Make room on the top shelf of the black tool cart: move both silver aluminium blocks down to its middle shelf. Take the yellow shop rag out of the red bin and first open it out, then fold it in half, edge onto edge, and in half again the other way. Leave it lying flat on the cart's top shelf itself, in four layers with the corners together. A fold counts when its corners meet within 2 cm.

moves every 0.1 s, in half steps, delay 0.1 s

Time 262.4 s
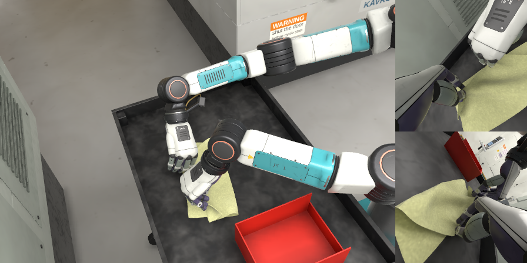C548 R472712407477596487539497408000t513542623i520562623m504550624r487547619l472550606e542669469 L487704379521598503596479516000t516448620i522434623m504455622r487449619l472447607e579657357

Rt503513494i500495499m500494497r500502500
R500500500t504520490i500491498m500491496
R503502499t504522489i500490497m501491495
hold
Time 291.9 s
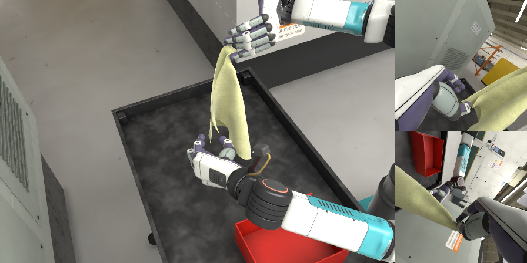C548 R507618411409531471533508406000t517551619i522564623m505544621r487549619l472551606e547652507 L493662387505530595600499495032t515476622i521429623m504429623r488429619l473426608e594668329

hold
L500498500500502500500
hold
hold
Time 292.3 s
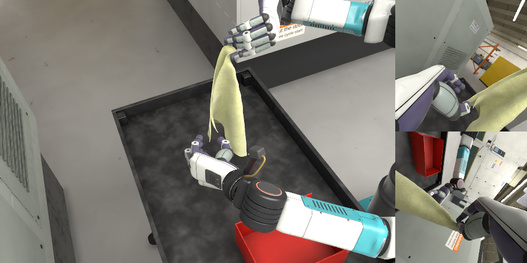C548 R507618412409531471533508406000t517551619i522564623m505544621r487549619l472551606e547651507 L493662387506530595600499493032t515476622i521429623m504429623r488429619l473426608e593667330

hold
hold
hold
hold
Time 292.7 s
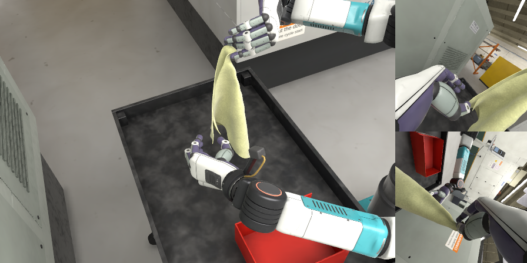C548 R507618412409531471533508406000t517551619i522564623m505544621r487549619l472551606e547651507 L493662387506530595600499493032t515476622i521429623m504429623r488429619l473426608e593667330

hold
hold
hold
hold
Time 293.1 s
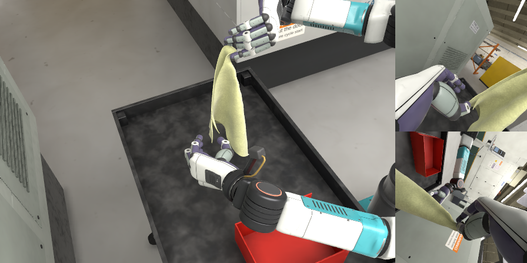C548 R507618412409531471533508406000t517551619i522564623m505544621r487549619l472551606e547652507 L493662387506530595600499494032t515476622i521429623m504429623r488429619l473426608e593667330

hold
hold
hold
hold
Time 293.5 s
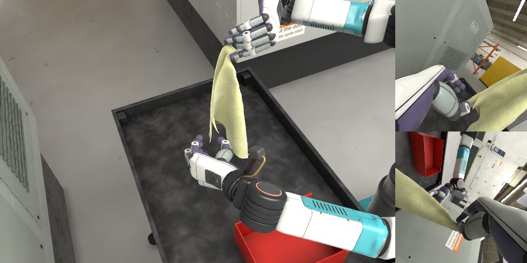C548 R507618412409531471533508406000t517551619i522564623m505544621r487549619l472551606e547651507 L493662387506530595600499494032t515476622i521429623m504429623r488429619l473426608e593668330

hold
hold
hold
hold
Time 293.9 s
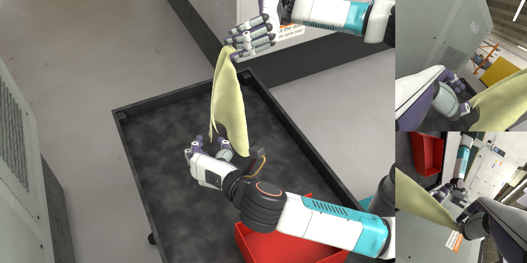C548 R507618412409531471533508406000t517551619i522564623m505544621r487549619l472551606e547651507 L493662387506530595600499494032t515476622i521429623m504429623r488429619l473426608e593667330

hold
hold
hold
hold
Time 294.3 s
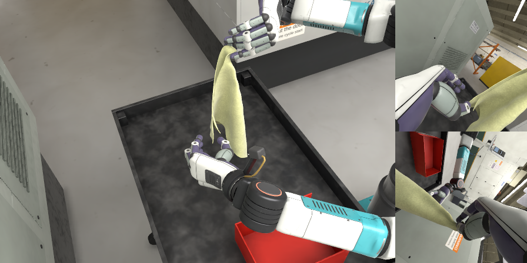C548 R507618412409531471533508406000t517551619i522564623m505544621r487549619l472551606e547651507 L493662387506530595600499494032t515476622i521429623m504429623r488429619l473426608e593667330

hold
hold
hold
hold
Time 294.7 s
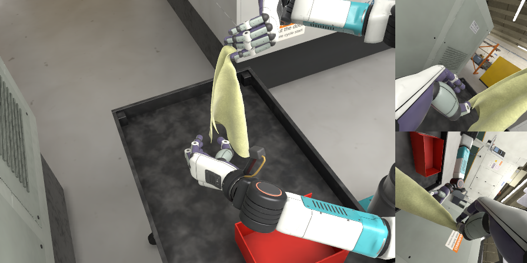C548 R507618411409531471533508406000t517551619i522564623m505544621r487549619l472551606e547651507 L492662387506530595600499494032t515476622i521429623m504429623r488429619l473426608e593667330

hold
hold
hold
R500500500 L500500500
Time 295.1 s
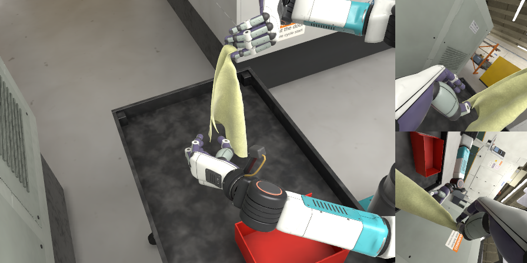C548 R507618412409531471533508406000t517551619i522564623m505544621r487549619l472551606e548651507 L493662387507530595600499493032t515476622i521429623m504429623r488429619l473426608e593667330

R501500498 L501498498
R501498498 L501498498
hold
hold
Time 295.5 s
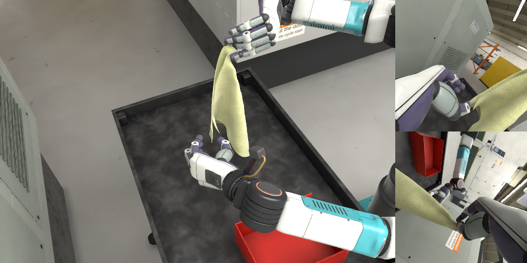C548 R507618411409531471533508406000t517551619i522564623m505544621r487549619l472551606e547652507 L492662387506530595600499494032t515476622i521429623m504429623r488429619l473426608e593667330

R503498504
hold
hold
R500500500
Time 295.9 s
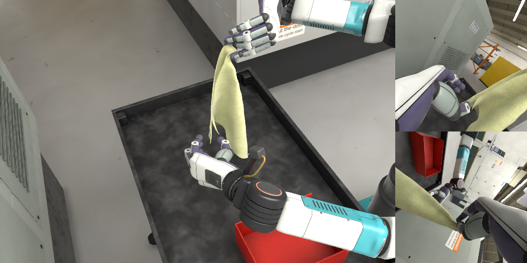C548 R507617412409531471533508406000t517551619i522564623m505544621r487549619l472551606e547651507 L493662387506530595600499494032t515476622i521429623m504429623r488429619l473426608e593667330

hold
hold
hold
hold
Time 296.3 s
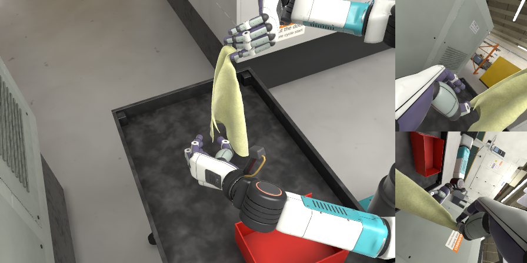C548 R507618412409531471533508406000t517551619i522564623m505544621r487549619l472551606e547652507 L493662387506530595600499494032t515476622i521429623m504429623r488429619l473426608e593668330

hold
hold
hold
hold
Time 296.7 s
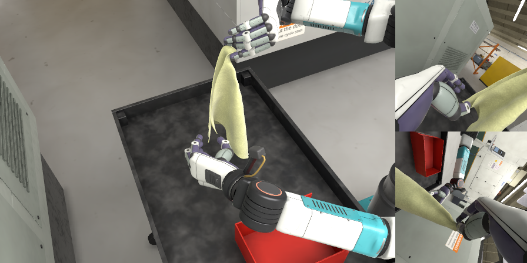C548 R507618412409531471533508406000t517551619i522564623m505544621r487549619l472551606e547652507 L493662387506530595600499494032t515476622i521429623m504429623r488429619l473426608e593668330

hold
hold
hold
hold
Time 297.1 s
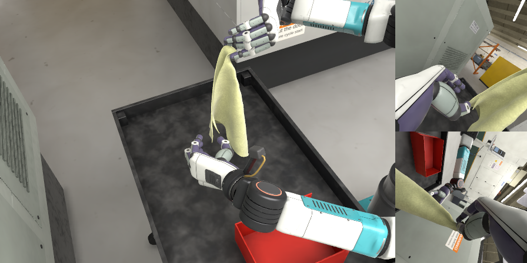C548 R507618412409531471533508406000t517551619i522564623m505544621r487549619l472551606e547652507 L493662387506530595600499494032t515476622i521429623m504429623r488429619l473426608e593668330

hold
hold
hold
hold
hold
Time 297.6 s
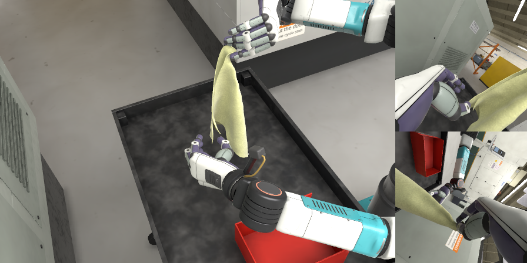C548 R507618412409531471533508406000t517551619i522564623m505544621r487549619l472551606e547652507 L493662387506530595600499494032t515476622i521429623m504429623r488429619l473426608e593668330

hold
L496506507t500496500i500505500m500504500r500503500l500502500
L496514513499500502500i500504500m500501500r500505500l500505500
L495518520t501489498i500507499m500503499
L494518522t500498500i500501500m500503500r500501500l500501500
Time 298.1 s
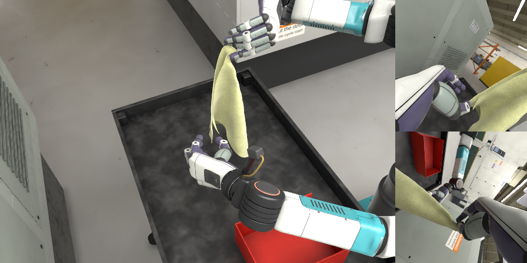C548 R507618412409531471533508406000t517551619i522564623m505544621r487549619l472551606e547652507 L492664389506530595600500494026t515473622i521433623m504431623r488432619l473430608e592669332

L494514522t500496499i500503500m500502500r500501500l500501500e494498508
L496508522t501492497i500506499m500503499e495496506
L496502522t500502501i500499500m500501500
L497502525
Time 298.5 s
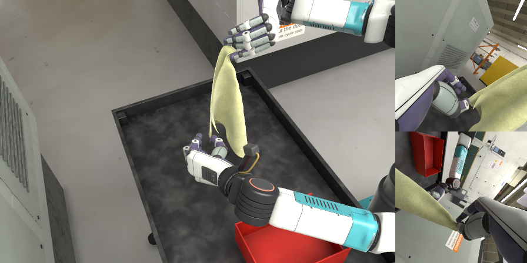C548 R507618412409531471533508406000t517551619i522564623m505544621r487549619l472551606e547652507 L490667394506531595600500493013t516465620i521439623m504434622r488434619l473431608e591669334

L497502525m500499501
L498502523
L498500521
L497500521
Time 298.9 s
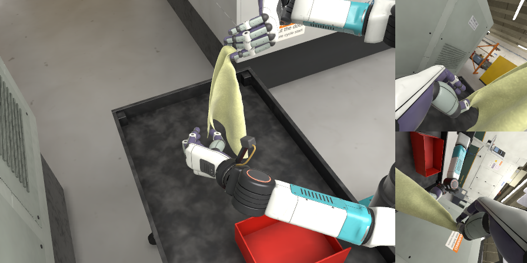C548 R507618412409531471533508406000t517551619i522564623m505544621r487549619l472551606e547652507 L489667399506531595600500493022t515471622i521434623m504434623r488434619l473431608e590669336

L498498513
hold
L501498498
L499500502
